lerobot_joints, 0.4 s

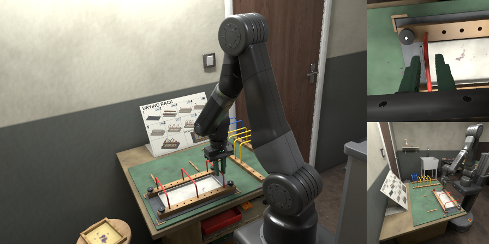R joints -14 28 114 0 38 14, 410 19 103, 0 0 -100, 1 100 0, 20. Torso joints 459. Base. Camera -362 469 690, 86 -35 -37, -41 -91 -10
{"j1.pos": -13.9, "j2.pos": 28.4, "j3.pos": 113.7, "j4.pos": -0.1, "j5.pos": 37.7, "j6.pos": 14.3, "grip.pos": 18, "t1.pos": 458.7, "forward.pos": 0.0, "left.pos": 0.0, "turn_left.pos": 0.0}

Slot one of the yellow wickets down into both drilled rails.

{"j1.pos": -10.2, "j2.pos": 20.0, "j3.pos": 107.7, "j4.pos": -0.1, "j5.pos": 52.1, "j6.pos": 25.1, "grip.pos": 18, "t1.pos": 458.7, "forward.pos": 0.1, "left.pos": 0.0, "turn_left.pos": 0.0}
